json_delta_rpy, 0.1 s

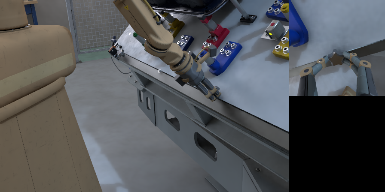R 324 -439 753, 53 -45 -72, -79 -57 -22, 31, tips 0 -25 122, 10 20 122, -10 21 123. Camera -496 -622 1061, 84 41 -35, 41 -91 -8

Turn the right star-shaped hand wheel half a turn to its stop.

{"arm": {"rotation": {"roll": -1.7, "pitch": 1.5, "yaw": 2.5}, "grip": 0.15, "thumb": {"thumb_x": 0.0, "thumb_y": -4.7, "thumb_z": 1.9}, "index": {"index_x": 0.0, "index_y": 3.5, "index_z": 1.7}, "middle": {"middle_x": 0.0, "middle_y": 3.6, "middle_z": 0.8}}}
